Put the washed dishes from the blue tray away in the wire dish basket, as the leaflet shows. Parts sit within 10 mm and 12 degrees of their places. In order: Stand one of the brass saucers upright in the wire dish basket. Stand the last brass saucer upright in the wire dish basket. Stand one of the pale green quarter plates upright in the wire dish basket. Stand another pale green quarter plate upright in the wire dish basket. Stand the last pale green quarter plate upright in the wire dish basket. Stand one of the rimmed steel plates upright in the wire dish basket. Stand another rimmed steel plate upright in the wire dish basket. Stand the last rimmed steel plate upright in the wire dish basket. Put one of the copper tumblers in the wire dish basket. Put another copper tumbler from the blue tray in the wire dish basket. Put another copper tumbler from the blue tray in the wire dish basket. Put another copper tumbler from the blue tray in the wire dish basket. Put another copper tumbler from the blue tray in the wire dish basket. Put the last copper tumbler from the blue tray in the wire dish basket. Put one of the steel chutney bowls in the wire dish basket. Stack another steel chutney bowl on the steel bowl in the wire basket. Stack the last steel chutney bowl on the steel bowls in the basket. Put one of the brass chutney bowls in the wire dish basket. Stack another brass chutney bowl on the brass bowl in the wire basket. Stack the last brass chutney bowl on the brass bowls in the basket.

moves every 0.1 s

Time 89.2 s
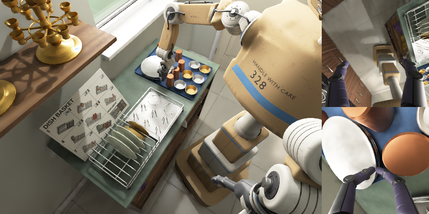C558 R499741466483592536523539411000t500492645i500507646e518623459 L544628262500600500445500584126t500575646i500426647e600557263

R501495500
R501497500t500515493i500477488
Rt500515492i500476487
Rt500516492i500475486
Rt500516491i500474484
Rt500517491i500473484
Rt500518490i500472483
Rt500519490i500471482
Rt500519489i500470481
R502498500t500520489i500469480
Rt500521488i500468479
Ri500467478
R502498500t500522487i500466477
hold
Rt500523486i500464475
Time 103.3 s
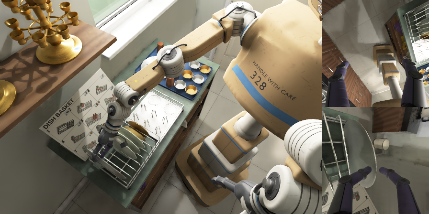C558 R435690311457573447460432438017t500483646i500517646e509620379 L545628261500600500445500584126t500575646i500426647e600556263

Re501500497
Re503501497
Re501500497
Re501500498
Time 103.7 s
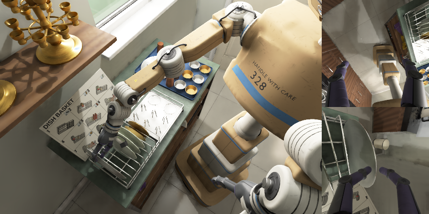C558 R435690311457573447460432438017t500483646i500517646e509620378 L545628261500600500445500584126t500575646i500426647e600557263

Re501500498
Re502501497
Re501500497
Re501500498
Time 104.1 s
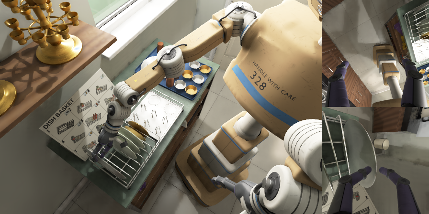C558 R435690311457573447460432438017t500483646i500517646e509620378 L544628261500600500445500584126t500575646i500426647e600556263

Re501500497
R505498503e501500498
Re501500497
Re500500498
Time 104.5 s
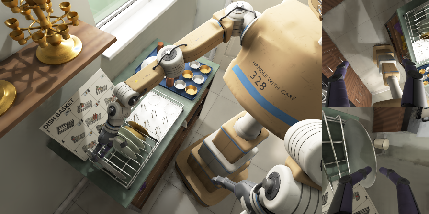C558 R435690311457573447460432438017t500483646i500517646e509620378 L544628261500600500445500584126t500575646i500426647e600556263

hold
hold
R507489505500500500500
R509478507t500499500i500501500
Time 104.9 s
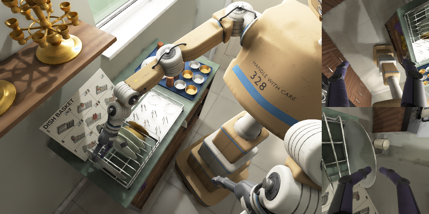C558 R435689311457573447460432438017t500483646i500517646e507620383 L545628261500600500445500584126t500575646i500426647e600556263

R510467511
R512462515501499500500
R518470524503498499500
R525484533506497498500
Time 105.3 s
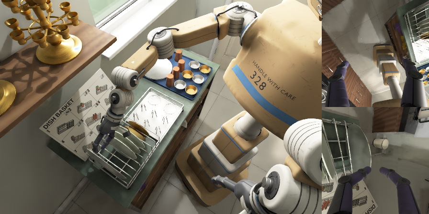C558 R440676318458574448461433437019t500482646i500518646e500615400 L544628261500600500445500584126t500575646i500426647e600556263

R528496540508495498500
R530503543509494498500
R530507543509495498500e499495532
R530508543509495497500
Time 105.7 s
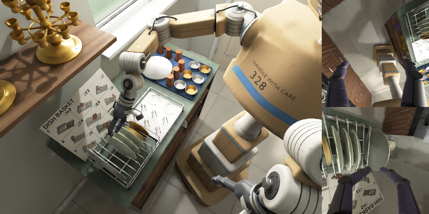C558 R452677336462581455464442427019t500482646i500518646e499614418 L544628261500600500445500584126t500575646i500426647e600557263

R530508543509495497500
R530508543509494497500
R530508544509494497500
R530508544510495498500
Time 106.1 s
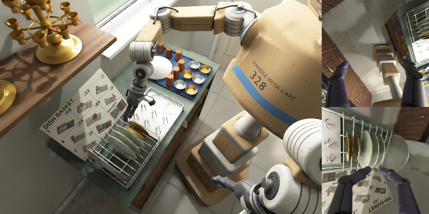C558 R465680354468587462469453417019t500482646i500518646e501613433 L544628261500600500445500584126t500575646i500426647e600557263

R529509544510495498500
R527510544510494497500
R525511545511494497500
R523512546511494497500
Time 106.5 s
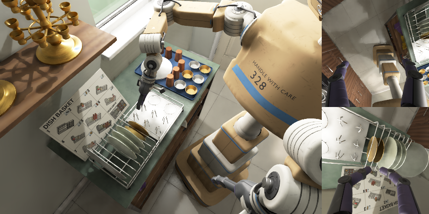C558 R476685374472592473475466409019t500482646i500518646e505611444 L544628261500600500445500584126t500575646i500426647e600557263

R520513546511494497500
R518515546512494498500
R516516547512493498500
R514516547512493497500
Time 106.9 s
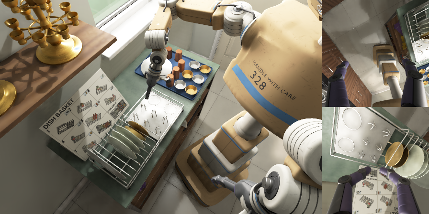C558 R483692395477596486484482403019t500482646i500518646e510611454 L544628261500600500445500584126t500575646i500426647e600557263

R513517548513493497500
R512517547513493498500
R511516546512493498500
R512517547512493498500
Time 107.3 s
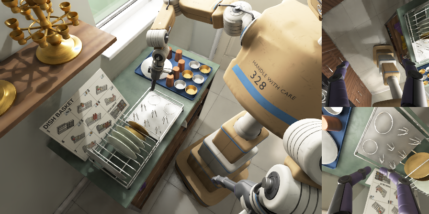C558 R488700416481598502494501400019t500482646i500518646e515610461 L544628261500600500445500584126t500575646i500426647e600557263

R513517547512493498500
R513516547512493498500
R512516546512493499500
R512517547513493499500
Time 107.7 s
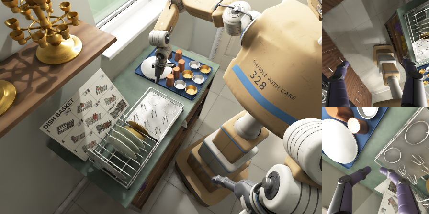C558 R493708437483597518505519402019t500482646i500518646e520610466 L545628261500600500445500584126t500575646i500426647e600557263

R512517545512493498500
R512518545512494498500
R511522542511494499500
R510525535509494499500
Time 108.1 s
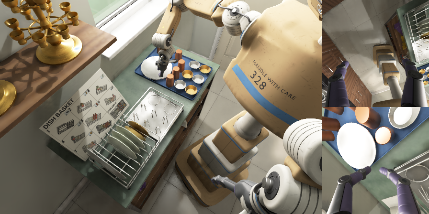C558 R497717457484593533515535408019t500482646i500518646e523611468 L545628261500600500445500584126t500575646i500426647e600557263

R508526527508495499500e494512492
R506525520506496500500
R503519512504498500500
R504513506502499500500
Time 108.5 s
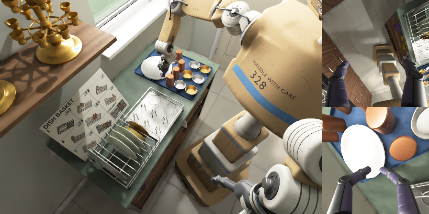C558 R499729466483590540521543412019t500482646i500518646e520616465 L544628261500600500445500584126t500575646i500426647e600557263

R503505502
hold
R502499500
hold
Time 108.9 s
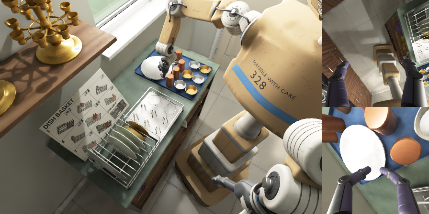C558 R500730467483590541522544413019t500482646i500518646e520618464 L545628261500600500445500584126t500575646i500426647e600557263

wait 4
R501498499
hold
hold
hold
R500507498
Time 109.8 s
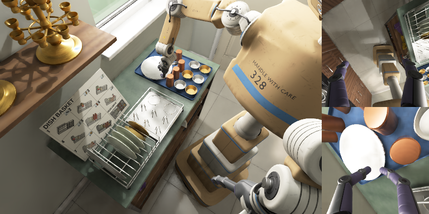C558 R500730467483590541522544413019t500482646i500518646e520618464 L544628261500600500445500584126t500575646i500426647e600557263

R499515497
R499518497501499500500
R500519498
R501516499
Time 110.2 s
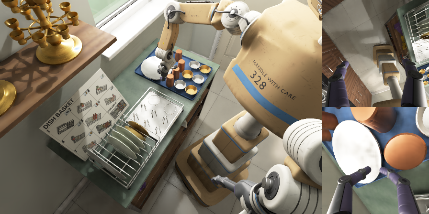C558 R499739466483589541522544413019t500482646i500518646e518624459 L544628261500600500445500584126t500575646i500426647e600557263

R501512499
R501510500
R502508500t500504500i500495500
R502507499
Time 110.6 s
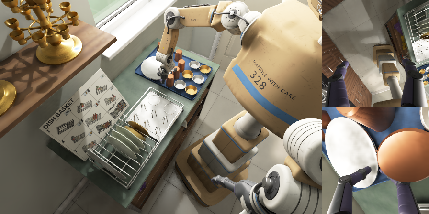C558 R499744466483589541522544413018t500483646i500517646e518628457 L545628261500600500445500584126t500575646i500426647e600557263

R501505498t500504500
R502502499t500504500i500495500
R502500500t500504500i500495500
Rt500502500i500495500
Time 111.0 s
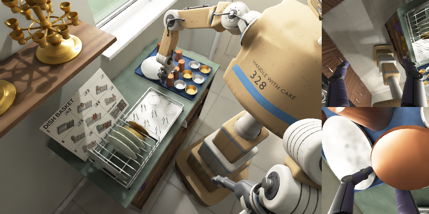C558 R499746466482589541522544413007t500488646i500511647e518630456 L544628261500600500445500584126t500575646i500426647e600557263

Rt500499500i500495500
Rt500507497i500490496
Rt500518492i500477487
Rt500527485i500465475
Rt500528483i500462472
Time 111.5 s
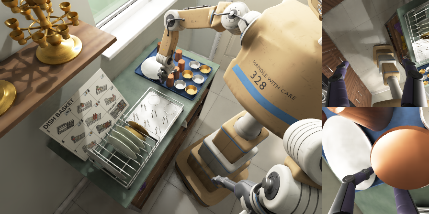C558 R499746465482589541522544413000t500491645i500506645e518630456 L545628261500600500445500584126t500575646i500426647e600557263

R501495500i500464474
R501488500
R501482500499500500500t500525485
R501480500i500463473
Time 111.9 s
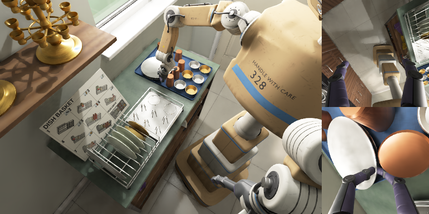C558 R499741466482590541522544413000t500493644i500507645e518627458 L544628262500600500445500584126t500575646i500426647e599557263

R501477500498500500500
R501474500497500499500
R501469501496500498500
R500462503494501498500
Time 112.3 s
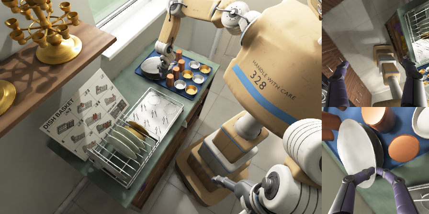C558 R499729466484592536523539411000t500492644i500506644e521617465 L544628261500600500445500584126t500575646i500426647e600557263

R500459505491501498500
R500458508488500497500
R499461511486500496500t500526484i500465475
R497464514484500496500
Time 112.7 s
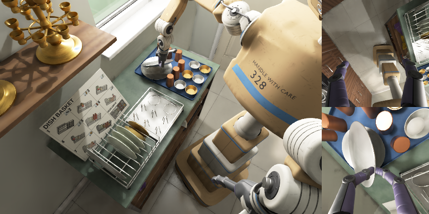C558 R498713469489598519524521405000t500492645i500505644e532602476 L545628262500600500445500584126t500575646i500426647e600557263

R496466515482500496500e526479514
R496469516482500495500e521487510
R497474517482500495500
R497478517482500496500
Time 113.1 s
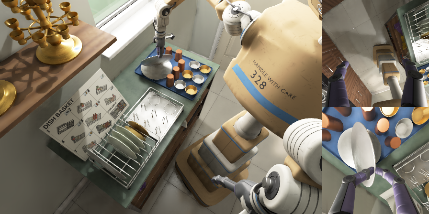C558 R496701476496600491525493403000t500492645i500505644e541594480 L545628262500600500445500584126t500575646i500426647e599557263

R497475516482501496500
R498469511483502497500
R499459503486504498500t500527483i500466476
R501450494490507500500
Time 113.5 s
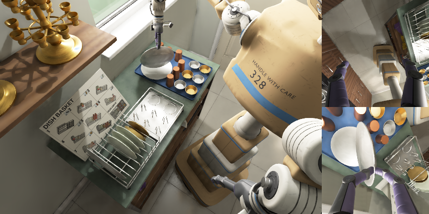C558 R495686479498595469519470406000t500491645i500505644e542592480 L544628262500600500445500584126t500575646i500426647e600557263

R504448485493508501500
R507448478494509501500
R511457470494508500500i500467477
R515467460494508500500
